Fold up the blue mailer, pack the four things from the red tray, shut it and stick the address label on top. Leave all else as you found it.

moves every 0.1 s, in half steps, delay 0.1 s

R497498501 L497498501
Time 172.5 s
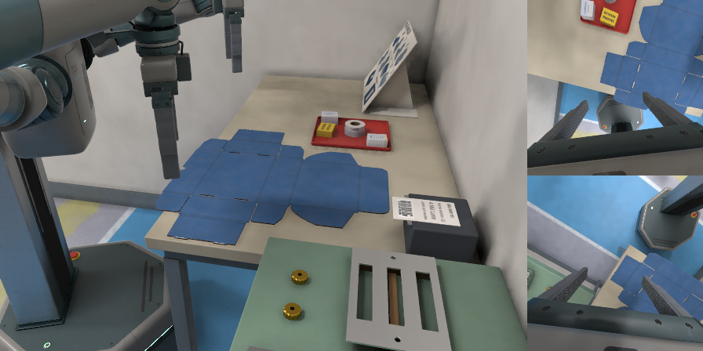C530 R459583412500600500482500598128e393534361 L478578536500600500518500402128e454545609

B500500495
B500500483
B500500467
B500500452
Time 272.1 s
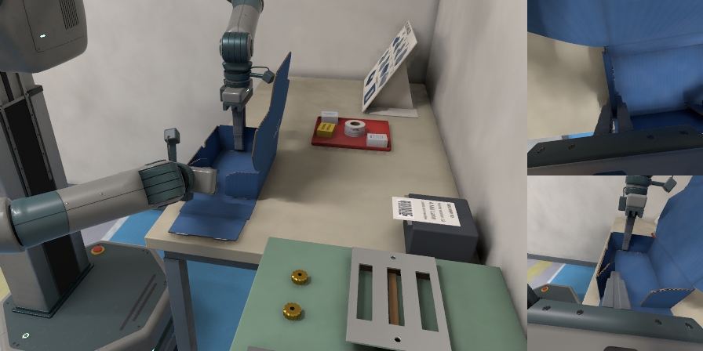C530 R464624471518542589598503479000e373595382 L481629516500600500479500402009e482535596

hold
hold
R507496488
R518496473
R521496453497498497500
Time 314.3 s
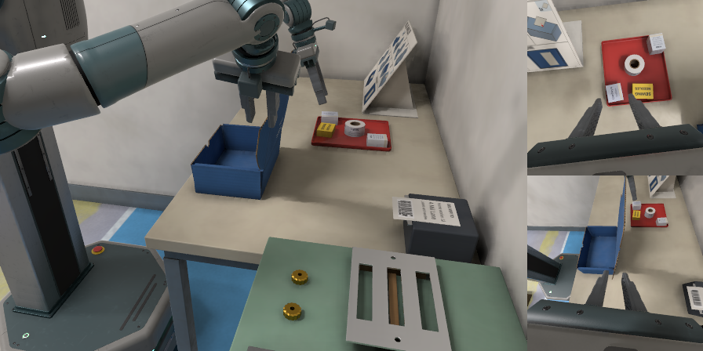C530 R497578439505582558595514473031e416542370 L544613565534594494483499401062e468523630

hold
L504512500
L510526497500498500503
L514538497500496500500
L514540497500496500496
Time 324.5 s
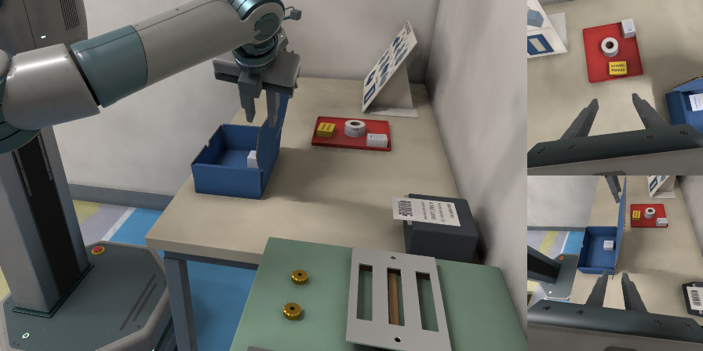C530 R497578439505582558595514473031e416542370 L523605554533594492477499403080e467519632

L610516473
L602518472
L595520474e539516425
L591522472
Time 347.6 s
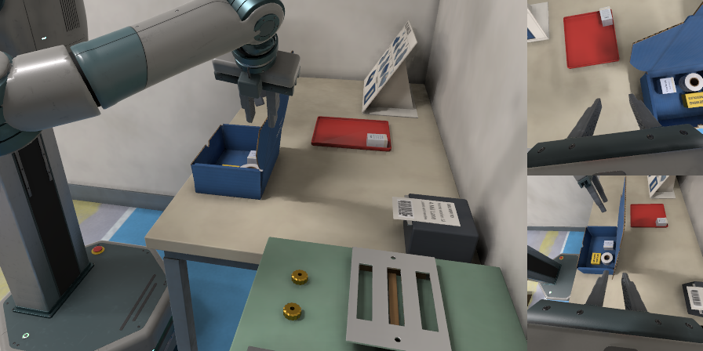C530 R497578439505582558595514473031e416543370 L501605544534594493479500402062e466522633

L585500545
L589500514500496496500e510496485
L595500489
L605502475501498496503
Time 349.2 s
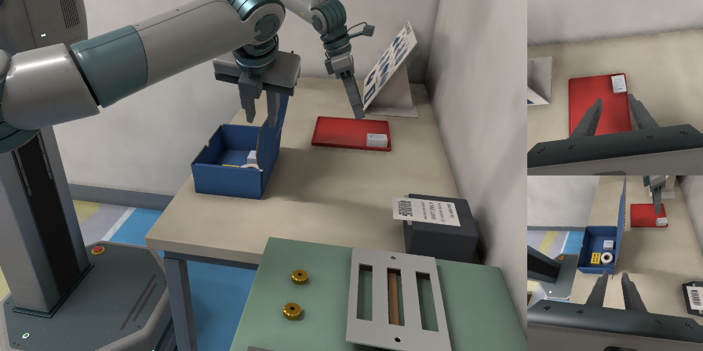C530 R497578439505582558595514473031e416542370 L566611525538592494484500401059e484528589

L524520484
L510510491
hold
hold
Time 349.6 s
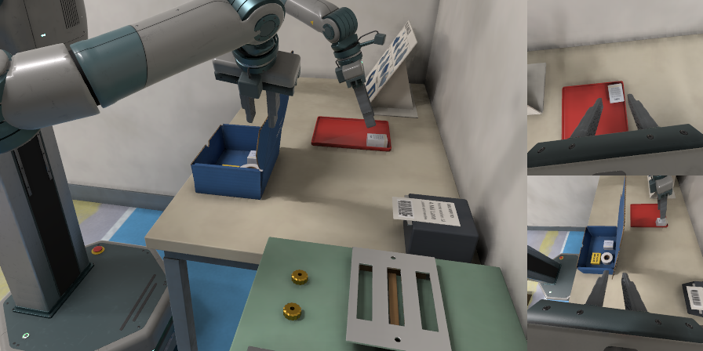C530 R497578439505582558595514473031e416542370 L571614522538592494484500401059e485530584

hold
L504512501500500500503
L509526499
L513536499500500500496
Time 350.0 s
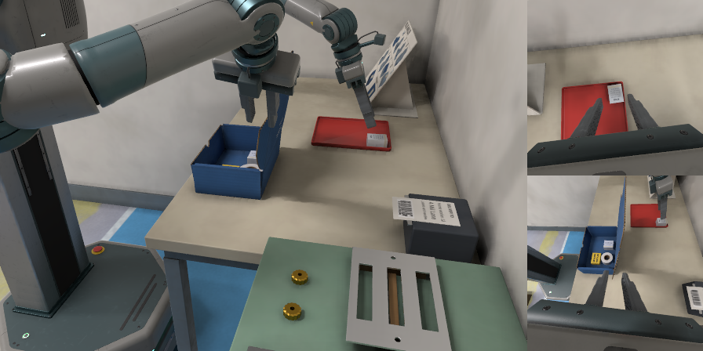C530 R497578439505582558595514473031e416542370 L571615522539592494484500401062e485532583

L514536497500500500495
L513534499
L513534499
L513534499
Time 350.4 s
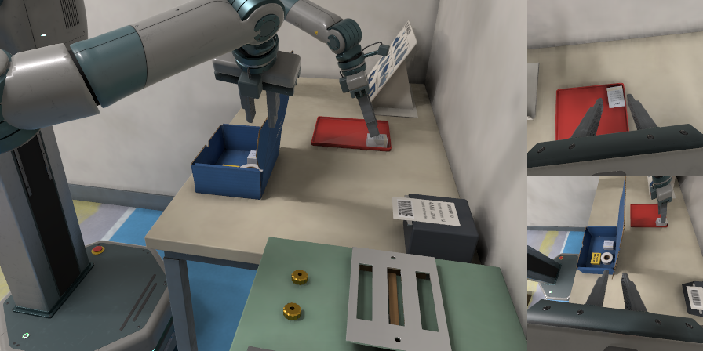C530 R497578439505582558595514473031e416542370 L574622522538592494483500401057e484536577

L513532499
L507522499
hold
hold
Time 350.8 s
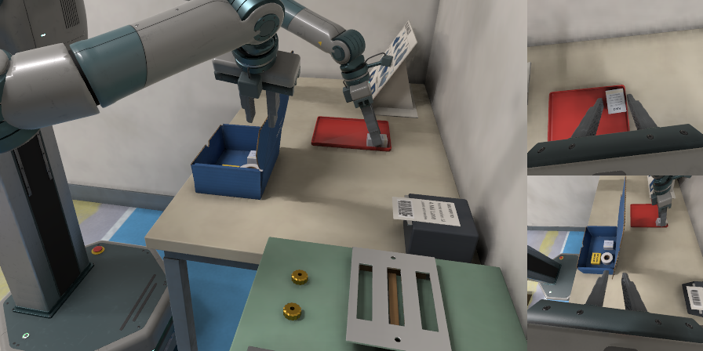C530 R497578439505582558595514473031e416542370 L577628521538592494484500401057e484540573

L497498501500500500495
hold
L497498501500500500495
hold
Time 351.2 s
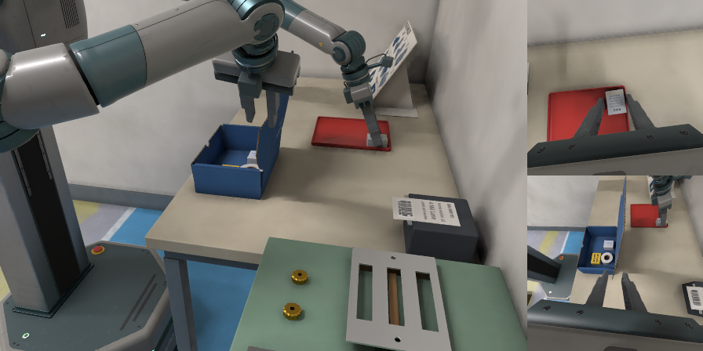C530 R497578439505582558595514473031e416542370 L577628521538592494484500401048e484540573

L497498503501500498495
hold
L495496502498500499495
hold
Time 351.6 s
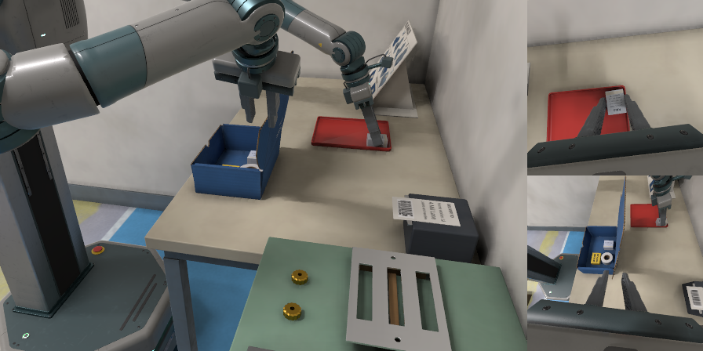C530 R497578439505582558595514473031e416542370 L577628521539592494483500401039e484540573

L497496501500500500495
L497498501500500500500
L497498501500500500495
L497498501500500500504
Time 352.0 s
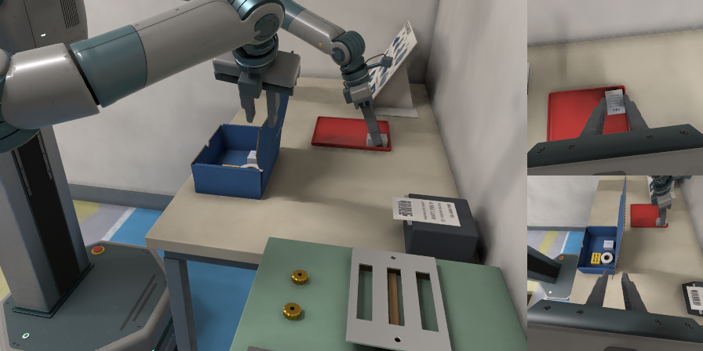C530 R497578439505582558595514473031e416542370 L577628521538592493484500401038e484540573

hold
hold
hold
L495484502
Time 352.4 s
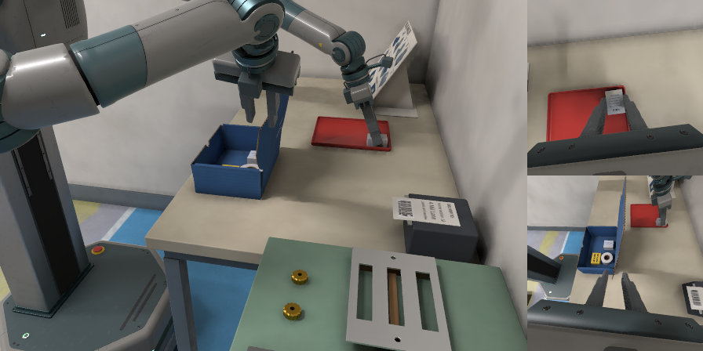C530 R497578439505582558595514473031e416542370 L577628521538592494484500401037e484540573

L492468503
L486454507
L476446512
L452442533
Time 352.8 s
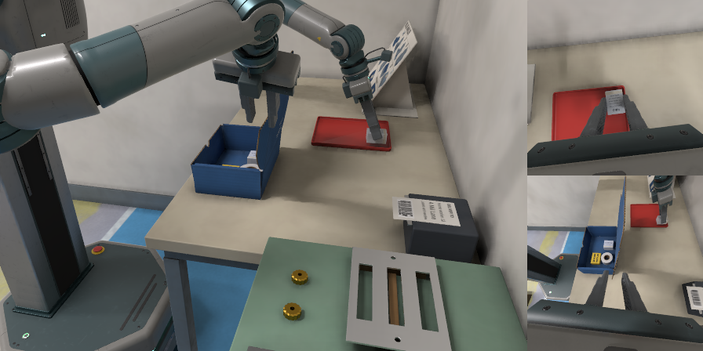C530 R497578439505582558595514473031e416542370 L575622522539592494484500401037e484536578

L431440552500502500500
L418448568499504502500
L414460575
L413470577
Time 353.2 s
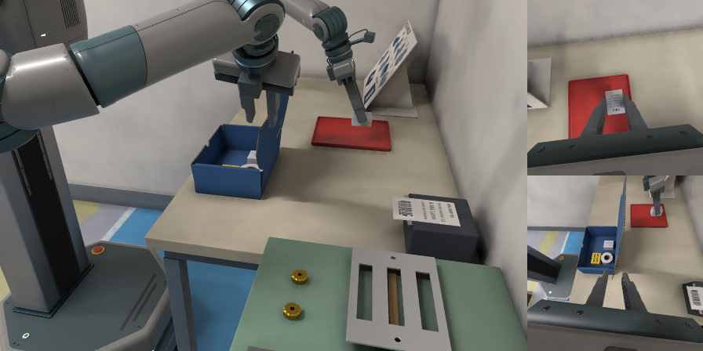C530 R497578439505582558595514473031e416542370 L563613532539592493482500402037e482528599

L414476575499502502500
L410478569
L404480562
L397480551e461482581
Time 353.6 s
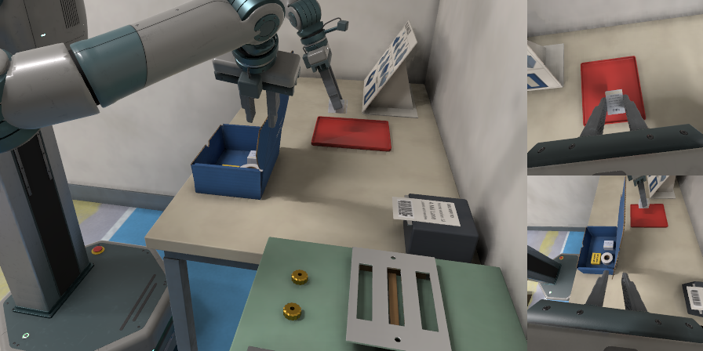C530 R497578439505582558595514473031e416542370 L547609544539592492481500402037e475524618

L390482542501502503500
L385482533
L385482529
L386486527499502502500
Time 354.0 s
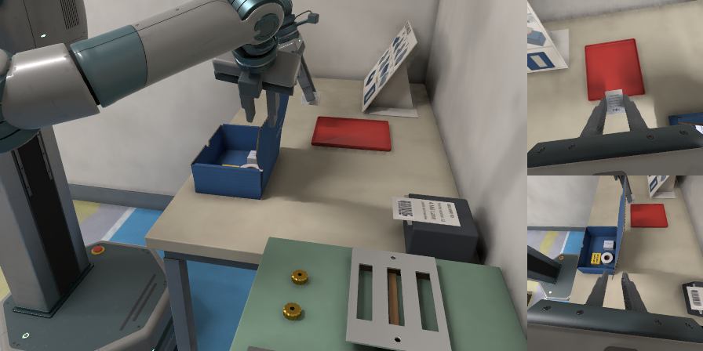C530 R497578439505582558595514473031e416542370 L528605550539592492480500402037e468522631

L389488524
L393492513e473498534
L394494496
L395496466502502501500
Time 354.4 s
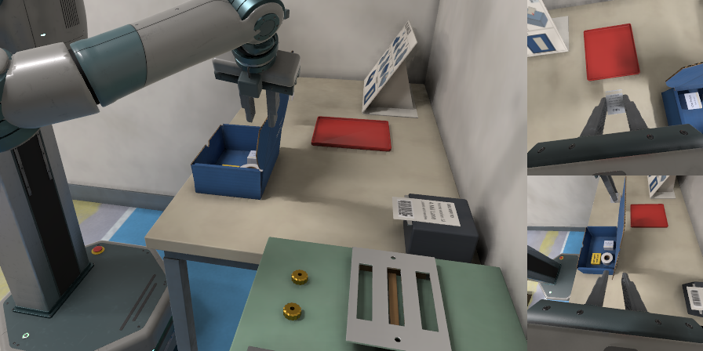C530 R497578439505582558595514473031e416541370 L509604553539592491480499402037e462521638

L397498439
L412498419e551510432
L428498411499502502500
L445498402
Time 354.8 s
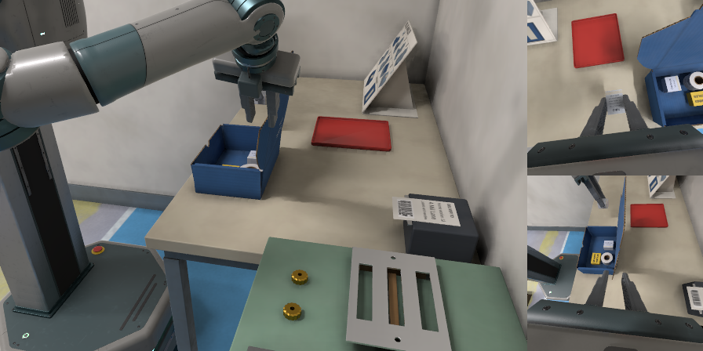C530 R497578439504582558595514473031e416542370 L493604541539592492479500402037e469523629

L454496395
L458500390
L461500389
L462502392
